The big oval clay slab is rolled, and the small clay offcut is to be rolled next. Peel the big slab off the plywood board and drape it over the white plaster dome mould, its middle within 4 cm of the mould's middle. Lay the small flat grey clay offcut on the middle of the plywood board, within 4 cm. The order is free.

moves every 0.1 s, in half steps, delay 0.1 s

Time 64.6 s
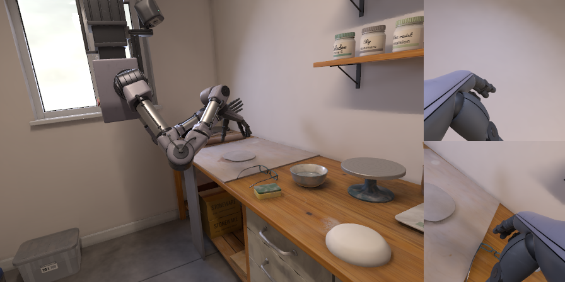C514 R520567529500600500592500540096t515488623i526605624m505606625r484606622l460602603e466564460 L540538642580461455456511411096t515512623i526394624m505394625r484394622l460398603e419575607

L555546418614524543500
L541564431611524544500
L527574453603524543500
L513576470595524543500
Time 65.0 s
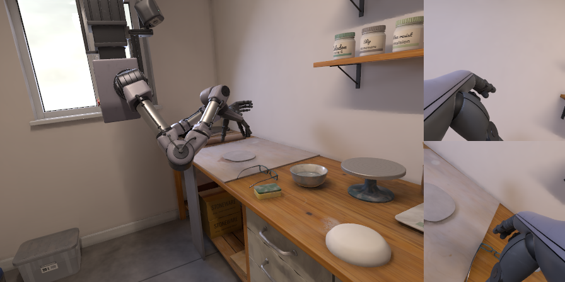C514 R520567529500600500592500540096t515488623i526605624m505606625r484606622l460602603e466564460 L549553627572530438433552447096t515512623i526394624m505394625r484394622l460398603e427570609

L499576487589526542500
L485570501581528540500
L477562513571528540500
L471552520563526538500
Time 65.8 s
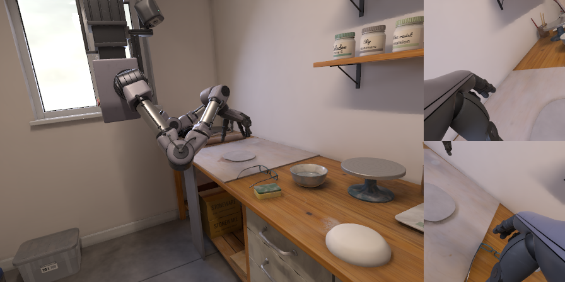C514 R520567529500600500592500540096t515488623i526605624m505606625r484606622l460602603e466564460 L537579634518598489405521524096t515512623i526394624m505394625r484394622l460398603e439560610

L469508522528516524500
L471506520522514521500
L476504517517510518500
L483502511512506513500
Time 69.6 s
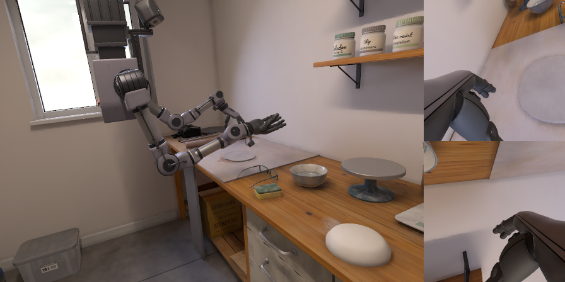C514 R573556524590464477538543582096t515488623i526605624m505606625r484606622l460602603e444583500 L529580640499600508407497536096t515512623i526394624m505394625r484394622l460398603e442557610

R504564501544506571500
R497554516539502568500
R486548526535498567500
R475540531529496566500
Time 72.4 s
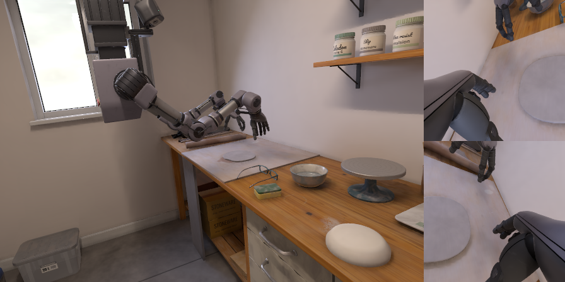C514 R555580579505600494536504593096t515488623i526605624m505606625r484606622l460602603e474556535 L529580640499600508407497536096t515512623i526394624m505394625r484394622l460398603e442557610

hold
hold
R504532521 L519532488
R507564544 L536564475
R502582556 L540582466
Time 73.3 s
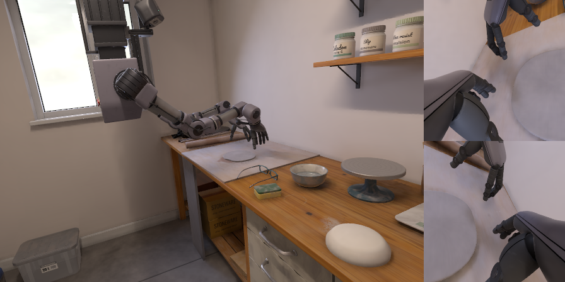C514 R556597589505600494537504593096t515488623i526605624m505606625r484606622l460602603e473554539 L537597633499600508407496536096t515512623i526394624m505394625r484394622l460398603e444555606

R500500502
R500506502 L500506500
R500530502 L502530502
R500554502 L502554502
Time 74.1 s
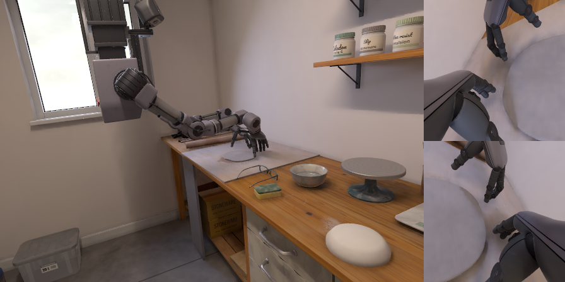C514 R556610590505600494536504593096t515488623i526605624m505606625r484606622l460602603e473555539 L538610633499600508407496536096t515512623i526394624m505394625r484394622l460398603e444554608

R493512496500496500500 L492512498500502500500
R486504491500494500500 L485504495500506500500
R479500485500486500500 L475502493500514500500
R469500481500478500500 L467500491500522500500
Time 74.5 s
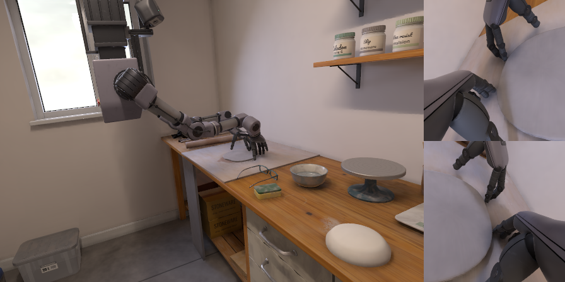C514 R554612589505600494534504594096t515488623i526606624m505606625r484606622l460602603e471558537 L536612633499600508408496539096t515512623i526394624m505394625r484394622l460398603e442557608

R462502477500470500500 L457500489500530500500
R454504474500466500500 L450502485500534500500
R453502471500462502500 L446502484500538500500
R453500471500460502500i500498501 L447502482498540502500
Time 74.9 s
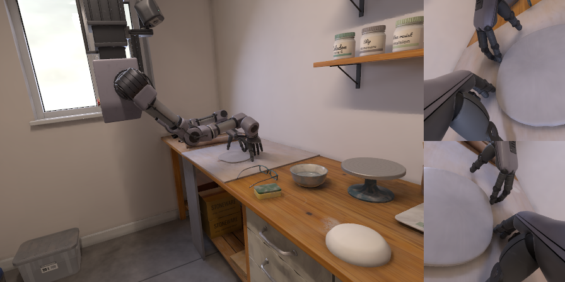C514 R546612584508600496512503599096t515488623i526607624m505606625r484606622l460602603e467563533 L527612630502600508419497558096t515512623i526394624m505394625r484394622l460398603e436563607

R453500473500460502500 L450500483498538502500i500502501
R452502475500462502500 L450500483500538502500
R452502475500462502500 L449502481500540502500
R454502478500462502500 L451502481500538502500
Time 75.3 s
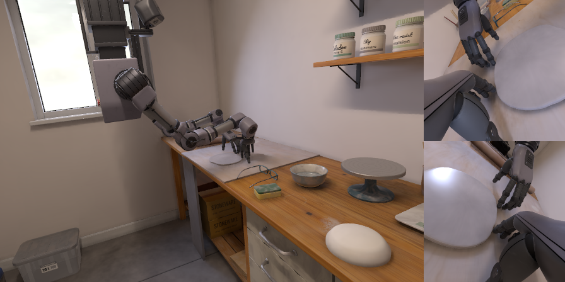C514 R536612579508600498485503599096t515488623i526606624m505606625r484606622l460602603e464567530 L517612627504600508438496578096t515512623i526394624m505394625r484394622l460398603e432567607

R449502479500460502500i500498501 L449502479500540502500
R449502479500462502500 L450502475498538502500
R449502481500460502500 L451502473498540502500i500502501
R449502481498462502500 L450502475500538502500
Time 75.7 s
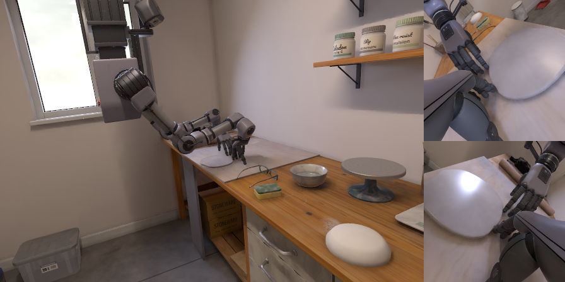C514 R527612575508600500458503591096t515488623i526605625m505606625r484606622l460602603e460570529 L507612622506600506461497592096t515512623i526394624m505394625r484394622l460398603e428570605

R451502481498474502500 L452502477500526502500
R453502480 L455502480
R461502483500496502500 L463502484500504502500
R474500488 L474500488
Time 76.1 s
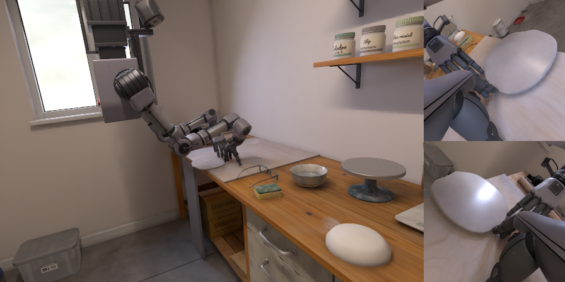C514 R517612571508600501445503584096t515488623i526604625m505606625r484606622l460602603e454573528 L498612618506600505476497597096t515512623i526395625m505394625r484394622l460398603e423573601

R491490496 L491490496
R500478500i500501500 L500478500
R506464501 L506464501i500499500
R506458501i500502499 L506458501i500498499
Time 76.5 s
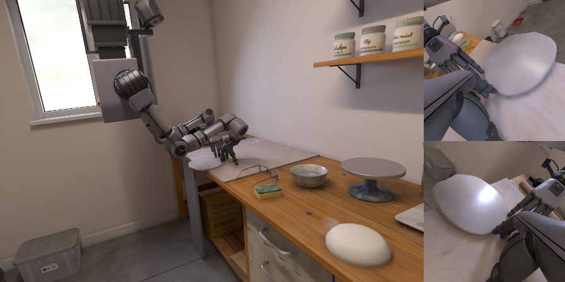C514 R515609571507600501445503583096t515488623i526604625m505606625r484606622l460602603e453573529 L496609617506600505476497597096t515512623i526397625m505394625r484394622l460398603e423573600

R502470500 L502470500
hold
R500500500500500500500
R500500500
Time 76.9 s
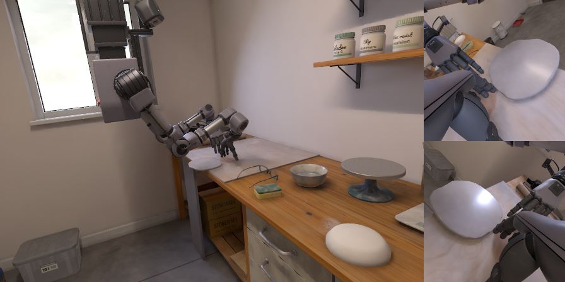C514 R515604571507600501444503583096t515488623i526606624m505606625r484606622l460602603e454572530 L496604617506600505477497597096t515512623i526395624m505394625r484394622l460398603e424572600

hold
hold
R500500502
L500500502
hold
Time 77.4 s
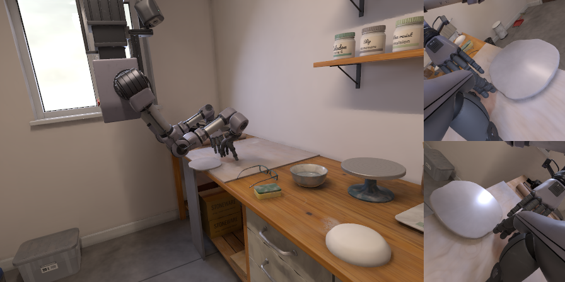C514 R515604571508600501444503583096t515488623i526606624m505606625r484606622l460602603e454572530 L496604617506600505476497597096t515512623i526395624m505394625r484394622l460398603e424572601

hold
hold
B497501500
B487501500
B473500500
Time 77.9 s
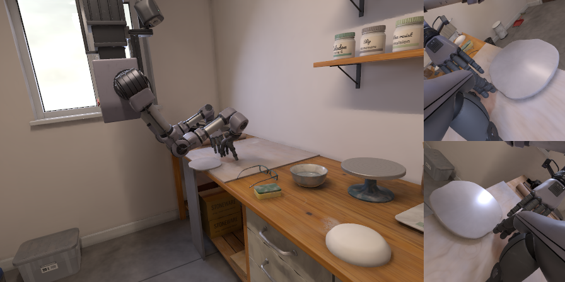C514 R514604571508600501444503583096t515488623i526606624m505606625r484606622l460602603e452572529 L495604617506600505476497597096t515512623i526395624m505394625r484394622l460398603e422572600

B459500501
B448500501
B440501501
B437501501
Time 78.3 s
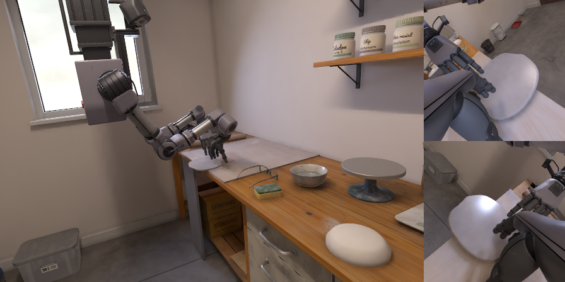C514 R495604563508600501444503583096t515488623i526606624m505606625r484606622l460602603e434572522 L476604609506600505476497597096t515512623i526395624m505394625r484394622l460398603e404572592

B438500501
B443500501
B451500500
B462500500
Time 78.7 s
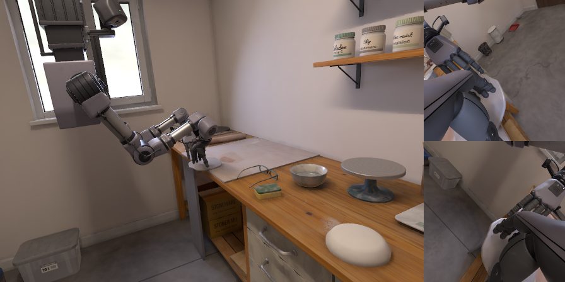C514 R472604553508600501444503583096t515488623i526606624m505606625r484606622l460602603e411572512 L453604600506600505476497597096t515512623i526395624m505394625r484394622l460398603e381572583

L504498501 B477500500
B491500500
R505498503
hold
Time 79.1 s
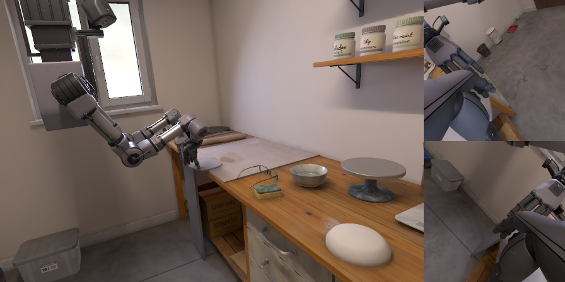C514 R467604551508600501444503583096t515488623i526606624m505606625r484606622l460602603e406572510 L448604597506600505476497597096t515512623i526395624m505394625r484394622l460398603e376572580

hold
hold
R500500500502502500500i500498501 L500500500498498500500i500501501
R502502500512512503500t500503501i499492501m500496500r500496500l501497501 L502502500490488492500t500497501i499508501m500504500r500504500l501503501
R504506501525524505500t500507501i499488501m500493500r501493500l501495503 L504506501481478484500t500493501i499511501m500507500r501507500l501505503
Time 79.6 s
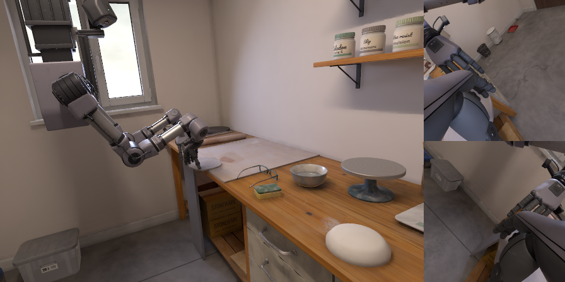C514 R467604551508600502445502584096t515488623i526605625m505606625r484606622l460602603e406573508 L448604597506600504475498597096t515512623i526395625m505394625r484394622l460398603e375573581

R505512503538534506500t500510501i499488500m500490500r501490500l501493503 L506512499470466477500t500490501i499512500m500510500r501510500l501507503
R507516506545540508500t500510500i499490500m500490500r501490500l501494503 L509516496463458474500t500490500i499510500m500510500r501510500l501506503
R508522510551546509500t500510500i499490500m500489500r501490500l501495502 L513522497458454468500t500490500i499510500m500511500r501510500l501505502
R509526514553550509500t500510500i499495500m500489500r501490500l501494502 L518526494456452466500t500490500i499506500m500511500r501510500l501506502
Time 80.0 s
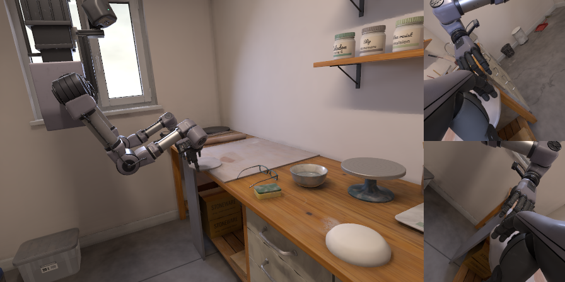C514 R469606553506596528468476592077t515500624i524589625m505594625r485594622l462594607e400580493 L451606596524596486453525585077t515500624i524411625m505406625r485406622l462406607e359580587

R510526519553550509500t500506500i500495500m500490500r501490500l502492502 L522526492458450466500t500494500i500505500m500510500r501510500l502508502
R514524519553548509500t500505500m500495500r500495500l502491501 L524526491460452467500t500495500i500503500m500505500r500505500l502509501
R514526519549546509500t500505500m500497500r500497500 L525526489462454469500t500495500m500503500r500504500
R514524521545542508500t500503500i500498500m500499500 L525524487463458472500t500497500i500502500m500501500
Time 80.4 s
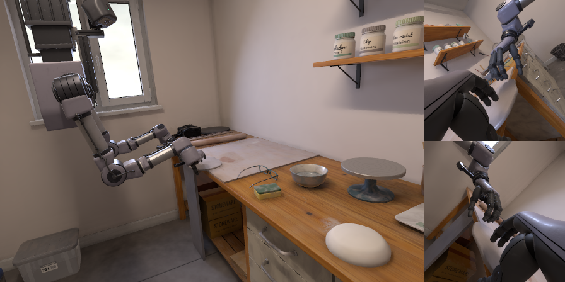C514 R471611558515581557502442581060t515508624i524582625m505583625r486584622l464583609e390584483 L456611594552581472439558553060t515492624i524418625m505417625r486416622l464417609e345584585

R511520523538534506500t500510500i500494500m500497500 L525518487471466475500t500490500i500506500m500503500r500501500
R512514521528526504500t500501500i500499500m500499500r500499500 L525516489479474481500t500499500i500501500m500501500
R510510519516518501500i500502500 L520510492488484489500i500498500
R508506512508510500500 L513506495493492494500
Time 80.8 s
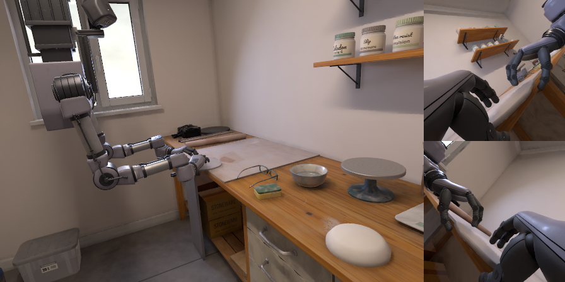C514 R474614563526566571522425562051t515514624i523579625m505581625r486582622l465582609e386584483 L462614591570566472440575526051t515486624i523421625m505419625r486418622l465418609e343584582

L507502497497496497500
R502500502
hold
hold
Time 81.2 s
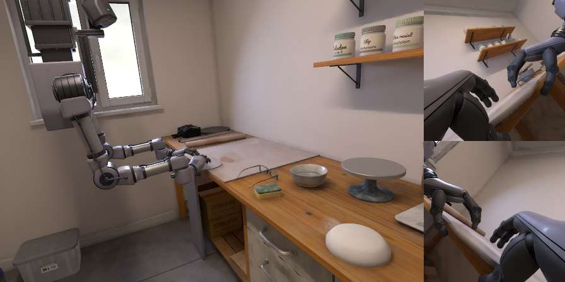C514 R475614565528564571523423560055t515512624i524582625m505582625r486582622l465582609e386584483 L463615591572564472440577523055t515488624i524418625m505418625r486418622l465418609e343584581

Rt500502500i500498500m500498500r500498500l501497500 Lt500498500i500502500m500502500r500502500l501503500
Rt500505500i500495500m500495500r500495500l501494500 Lt500495500i500505500m500505500r500505500l501506500
Rm500495500l501494500 Lm500505500l501506500
Rt500505500i500495500m500495500r500495500l501494500 Lt500495500i500505500m500505500r500505500l501506500
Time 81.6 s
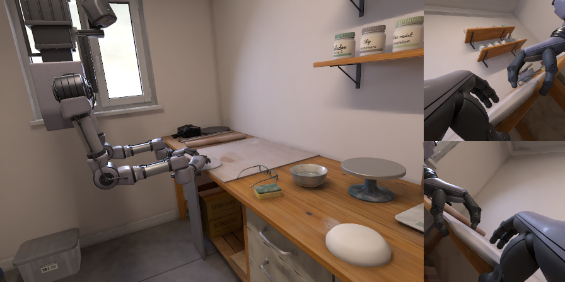C514 R475614565528564571523423560047t515516624i523578625m505577625r486578622l466577609e386584483 L463615591572564472440577523047t515484624i523422625m505423625r486422622l466423609e343584581

Rt500504500i500495500m500495500r500495500l501494500 Lt500496500i500505500m500505500r500505500l501506500
Rt500504500i500495500m500495500r500495500l501494500 Lt500496500i500505500m500505500r500505500l501506500
Rt500504500i500495500m500495500r500495500l501495500 Lt500496500i500505500m500505500r500505500l501505500
Rt500504500i500495500m500495500r500495500l501495500 Lt500496500i500505500m500505500r500505500l501505500
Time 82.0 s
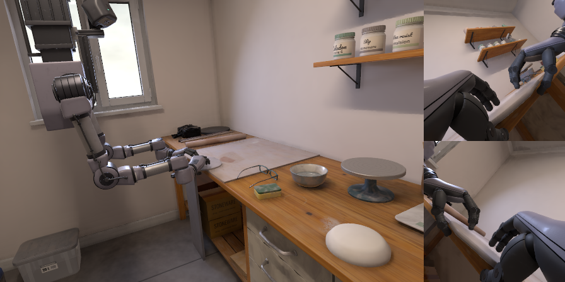C514 R475614565528564571523423560036t515520624i523572625m505571625r487572622l467570609e386584483 L463615591572564472440577523036t515480624i523428625m505429625r487428622l467430609e343584581

Rt500504500i500495500m500495500r500495500l501495500 Lt500496500i500505500m500505500r500505500l501505500
Rt500504500i500495500m500495500r500495500l501496500 Lt500496500i500505500m500505500r500505500l501504500
Rt500504500i499495500m500495500r500495500l501496500 Lt500496500i500505500m500505500r500505500l501504500
Rt500505500i499495500m500495500r500495500l501496500 Lt500495500i500505500m500505500r500505500l501504500
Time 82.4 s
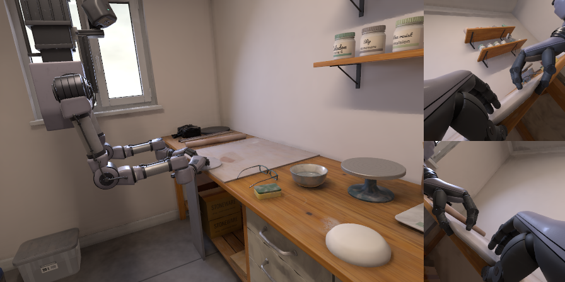C514 R475614565528564571523423560025t515525624i522565625m505565625r488566622l468564609e386584483 L463615591572564472440577523025t515475624i522435625m505435625r488434622l468436609e343584581

Rt500505500i499495500m500495500r500495500l501496500 Lt500495500i500505500m500505500r500505500l501504500
Rt500505500i499494500m500495500r500495500l501496500 Lt500495500i499505500m500506500r500505500l501504500
Rt500505500i499494500m500494500r500495500l501496500 Lt500495500i499506500m500506500r500505500l501504500
Rt500505500i499493499m500493499r500494500l501496500 Lt500495500i499507499m500507499r500505500l501504500
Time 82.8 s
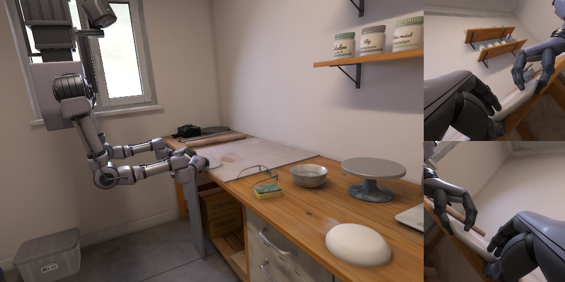C514 R475614565528564571523423560017t515530625i522561626m505561626r488559622l469559609e386584483 L464614591572564472441577523017t515470625i522439626m505438627r488441622l469441609e343584581

Rt500506500i499492499m500493499r501494500l501496500 L500504500t500494500i499508499m500502499r500505500l501504500
Rt500506500i499491499m500497499r501494500l501496500 Lt500494500i499509499r501506500l501504500
Rt500504499i500495498m500496498r501494499l501495500 Lt500497499i500505498m500504498r501506499l501504500
Rt500510497i499492497m500494497l501495500 Lt500492498i499508498m500506499r500503499l501504500
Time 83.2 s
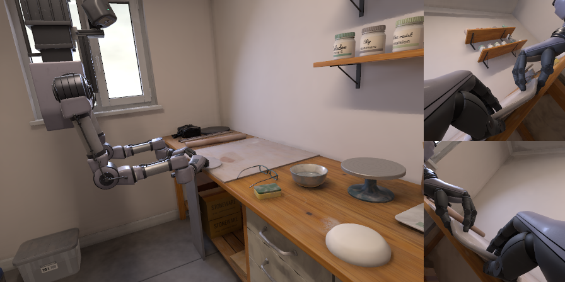C514 R475613565528564572523423560013t515531626i521558627m505559626r489555623l471553609e386584483 L464614591572563472441577523012t515468625i521441627m505441626r488444623l471446609e343584581

Rt501514496i499490497m500493498l501496500 L500506500t501487496i499510496m500506498r500504498
R500500500496500507500t501516496i499488497m500492498 L500500500498500508500t501485495i499511496m500506498
R502490500493500513500 L502492500495500513500t501486496
R505476503491500523500i499489496 L505474503491500523500
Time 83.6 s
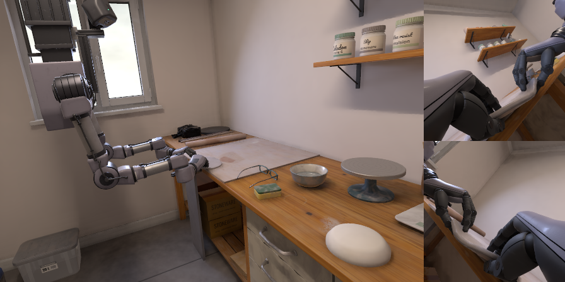C514 R475613565526566570525425561009t515533625i521557627m505557627r489554623l471550609e386584484 L464613591569566471438575522008t515466624i521443626m505443626r488444622l471449609e344584580

R507458504488500528500t501516495i499489496m500493497l500499500 L509456504488500528500
R517440508485500532500l500498500 L517440508487500532500
R522432511485502534500r500497499 L523434509487498534500
R530428515484502535500 L530426513484498535500
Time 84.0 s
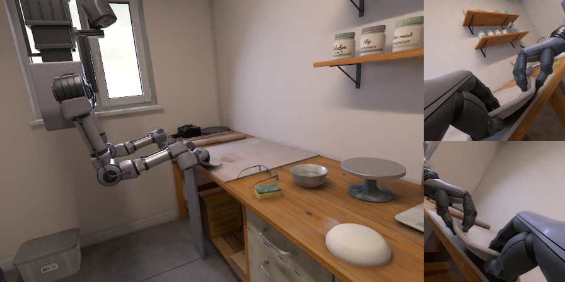C514 R477602566510577564541439568006t515534625i521555626m505555626r489552622l471550610e389583492 L466603592553577464423561516007t515465624i521443626m505443625r489445622l471449609e352583577

R535426516484500535500 L536424514484500535500
R543424519484500535500 L543424517484500535500
R548424523484500535500 L549424521484500535500
R550426523484500535500 L550426523484500535500
